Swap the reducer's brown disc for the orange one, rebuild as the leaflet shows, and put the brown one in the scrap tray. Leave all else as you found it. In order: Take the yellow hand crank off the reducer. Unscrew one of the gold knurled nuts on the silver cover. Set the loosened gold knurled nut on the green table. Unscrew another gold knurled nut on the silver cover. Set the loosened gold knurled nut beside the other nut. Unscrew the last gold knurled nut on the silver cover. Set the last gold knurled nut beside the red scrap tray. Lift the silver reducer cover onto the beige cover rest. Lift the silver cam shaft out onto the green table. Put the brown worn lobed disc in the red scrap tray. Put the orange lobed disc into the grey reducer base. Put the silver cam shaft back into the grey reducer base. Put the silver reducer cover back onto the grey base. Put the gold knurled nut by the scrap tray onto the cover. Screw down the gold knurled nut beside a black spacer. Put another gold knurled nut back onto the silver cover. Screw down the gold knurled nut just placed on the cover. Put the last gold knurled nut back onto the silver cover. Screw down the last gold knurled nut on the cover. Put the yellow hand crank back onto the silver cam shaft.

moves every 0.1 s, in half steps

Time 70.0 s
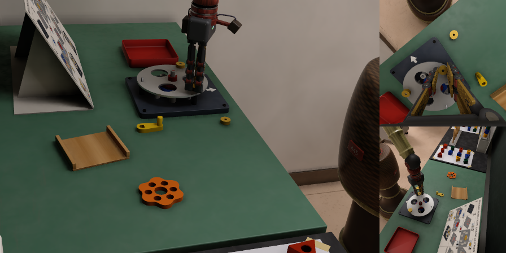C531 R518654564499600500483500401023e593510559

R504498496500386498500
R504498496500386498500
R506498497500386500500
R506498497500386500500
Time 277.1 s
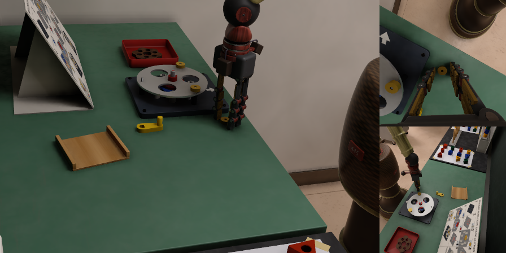C531 R538668548500600500573500432041e596511551

hold
R502498500
hold
hold
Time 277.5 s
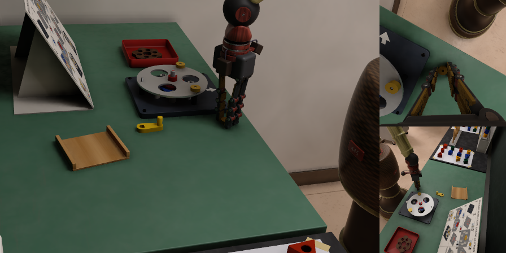C531 R538668548500600500573500432025e596511551

hold
hold
hold
hold
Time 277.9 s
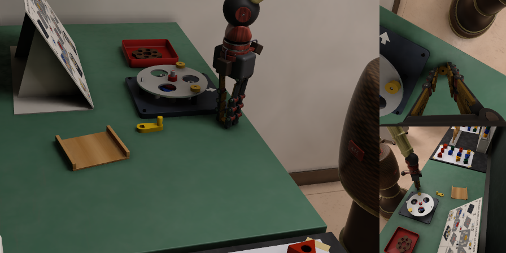C531 R538668548500600500573500432023e596511551

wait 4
R502486500
R502472500
R500448500
R500430500
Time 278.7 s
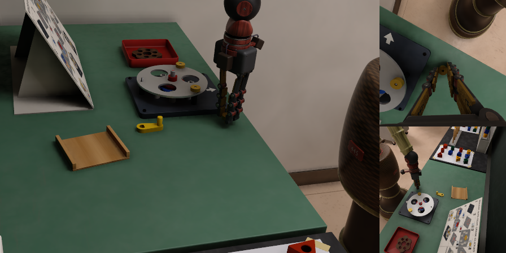C531 R538663548500600500573500432024e599508551

R500416502
R500416502500496498500
R485432507500484500500
R471454514500470500500
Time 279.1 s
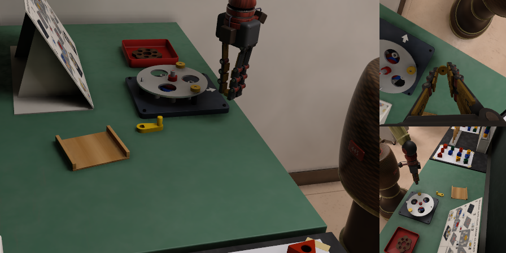C531 R537647548499600500576500435023e608500552

R448478524500446498500
R427492532502426498500
R412498541502410500500
R404498544500400502500
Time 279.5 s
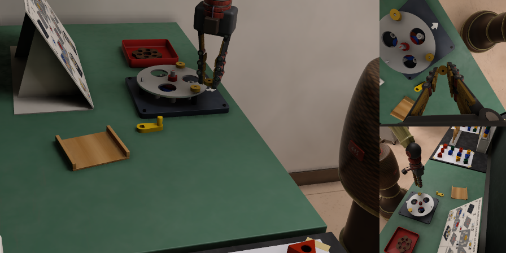C531 R523645554501600500598499479023e600505554

R402496546500396502500
R402496546500394502500
R402496544500394504500
R404496542500396502500
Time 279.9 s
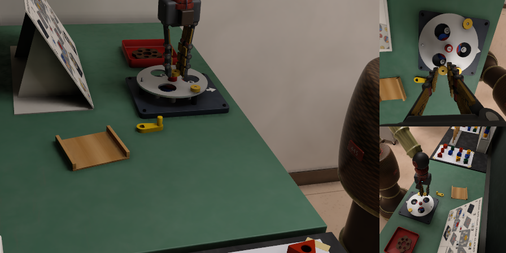C531 R501645564501600500585499552023e586514559

R412496539500406502500
R427498534500420502500
R450510522500444504500
R469520513502464504500
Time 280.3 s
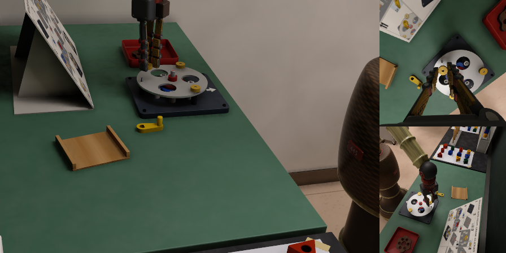C531 R485646571501600499543500590023e576524563

R488526505502482502500
R498522500
R502512498
R504502498500500502500
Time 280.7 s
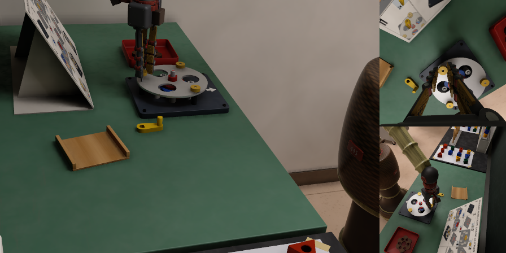C531 R483651572501600500536500593023e574528563

hold
hold
hold
R502500498
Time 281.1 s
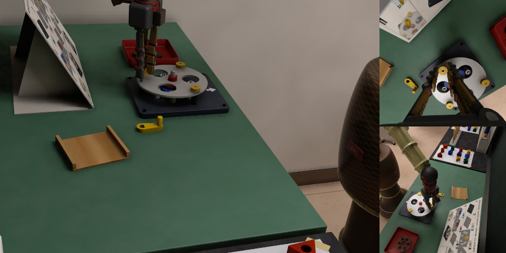C531 R484651572500600500536500593023e574528563

R504504498
R504506498
R502506498
R502506498
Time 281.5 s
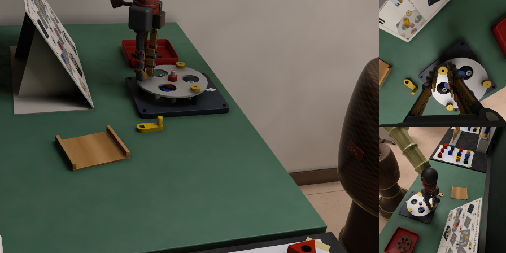C531 R484653572500600500536500593023e574528563

R504504498
R504500498
hold
hold
R502498500500546500500
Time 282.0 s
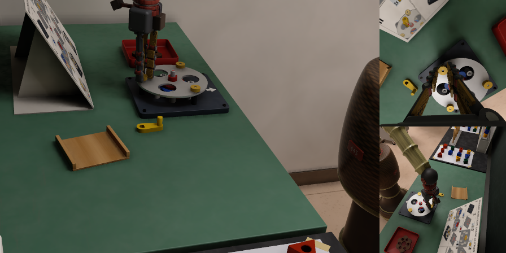C531 R484654572500600500536500593023e573529563

R502498500500592500500
R502498500500614500500
R504498498500614500500
R504498498500614500500
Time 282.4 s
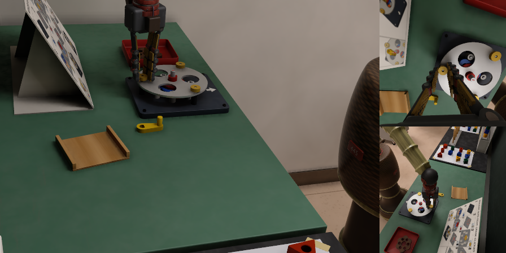C531 R483654572500600500589500547023e573529563

R504498498500614500500
R504498498500614500500
R504498498500614500500
R504498498500614500500
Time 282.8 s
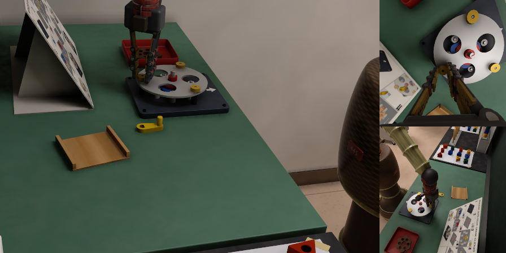C531 R483654572500600500594500467023e573529563

R504498498500614500500
R504498498500614502500
R506498499500614502500
R504498498500616500500
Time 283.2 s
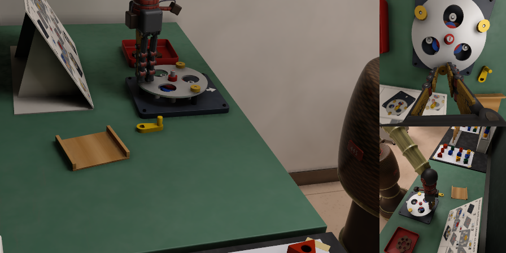C531 R483654572500600500540500408023e573529563

R504498496500616500500
R504498496500614500490
R504498496500614500500
R504498496498614500500
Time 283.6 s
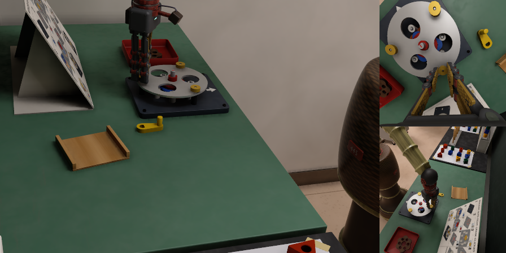C531 R483654572500600500459500409023e573529563

R504498496498614500500
R504498496500614500500
R502498496500614500500
R502498496500614502500
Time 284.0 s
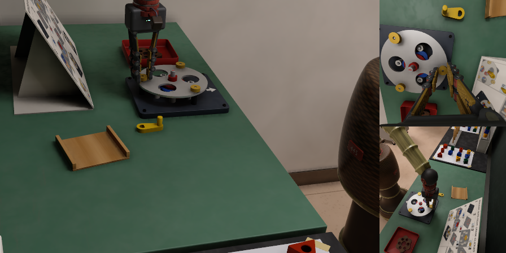C531 R484654572500600500405500468023e573529563

R502498496500614502500
R502498496500614502500
R502496496500614502500
R502496498500614502500
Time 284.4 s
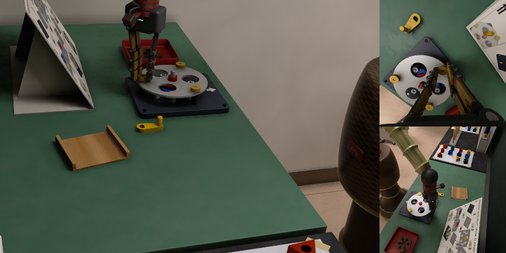C531 R484654572500600500412500547023e573529563

R502498498500614502514
R502498498500614502511
R502496498500606502500
R502496500500568500500
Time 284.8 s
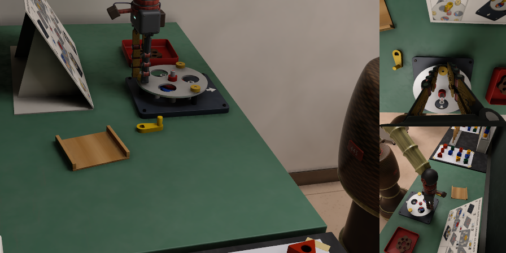C531 R484655572500600500473500596029e573529563

R502494500500520500500
R500496500500460502500
R502496500500412502500
R502494498500390500500
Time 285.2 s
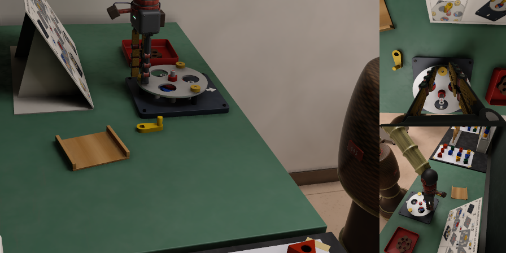C531 R483655572500600500455500589034e573529563

R502494498500386500500
R502496498500386500500
R504498500500386500500
R504496500500386500500
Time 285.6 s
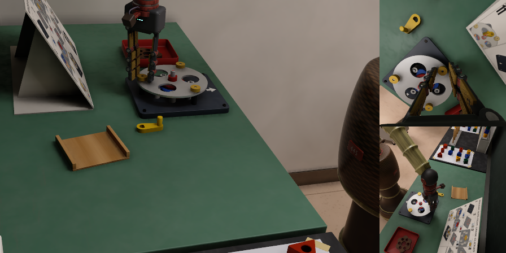C531 R483654572500600500404500528034e573529563

R504496498500386500500
R502496498500386500500
R502496498500386500500
R502496500500386500500
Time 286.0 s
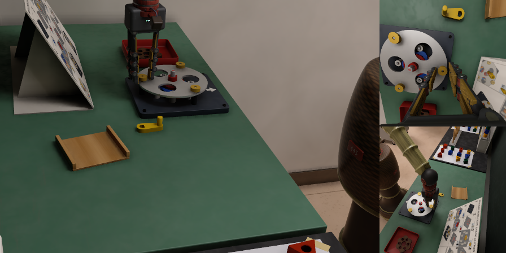C531 R483654572500600500414500448034e573529563

R502496500500386500500
R502496498500386500500
R502496498500386500500
R504496498500386500500
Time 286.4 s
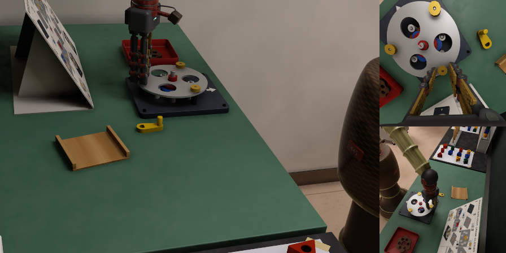C531 R483654572500600500480500402034e573529563

R504496500500386500500
R502496500500386502500
R502496498500386502500
R504496498500386500500
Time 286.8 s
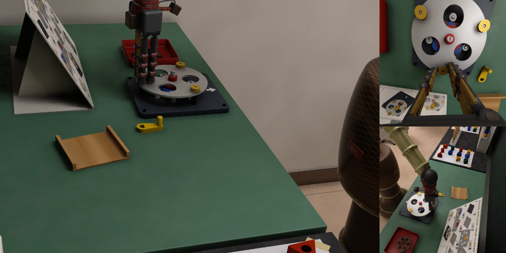C531 R483654572500600500558500418034e573529564

R502496498502386500500
R502496498502386500500
R502496498500386500500
R504496498500386500500
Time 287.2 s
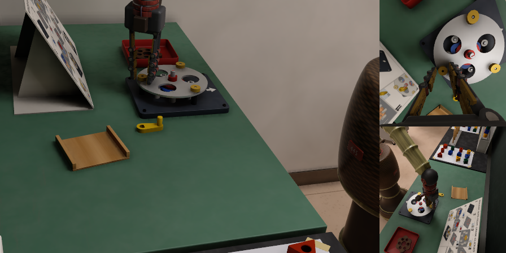C531 R483654572500600500599500487034e573529563

R502496500500386500500
R502496498500386500500
R502496498500386500481
R504496498500386500500
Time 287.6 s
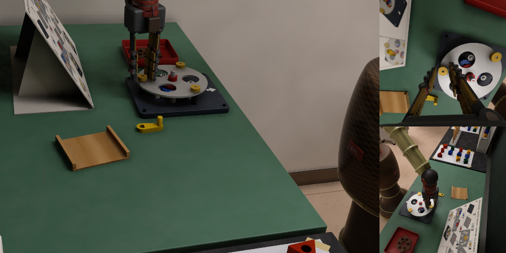C531 R483654572500600500577500564034e573529563

R504496500500394500500
R502494500500432500500
hold
R504496500500496500500
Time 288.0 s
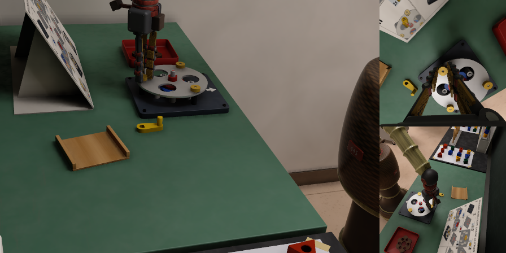C531 R483654572501600500536500593024e573529563

hold
hold
hold
R504496500500546500490
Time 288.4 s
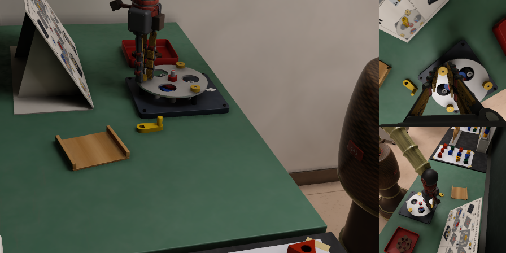C531 R483654572500600500536500593023e573529563

R504496500500592500500
R504496500500614500500
R504496498500616500500
R504494498500616500500
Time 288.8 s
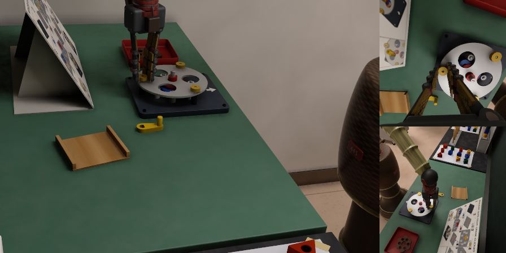C531 R483655572500600500589500546023e573529564

R504494498500614500500
R504494498502614500500
R502494498502614500500
R502494498500614500500
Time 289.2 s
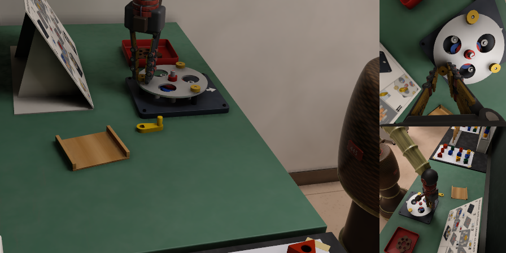C531 R483655572500600500594500466023e573529563

R502494498500614502500
R502494498500614502500
R502494498500614502500
R502494498500614502500
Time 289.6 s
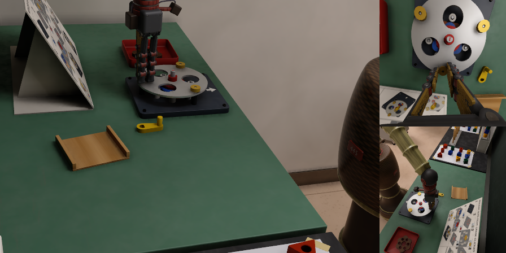C531 R484655572500600500549500413023e573529563

R502494498500614502500
R500494498500614502500
R500494498500614500500
R500494498500614500500
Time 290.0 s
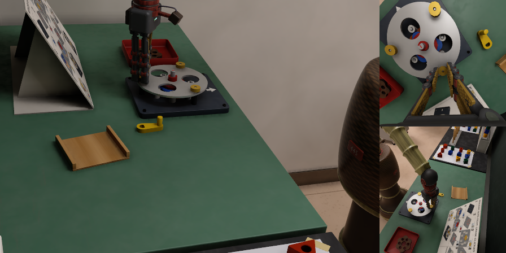C531 R484655572501600500460500409023e573529563

R500494498500614502500
R500494498502614502500
R500494500502614502500
R500494500500614502500
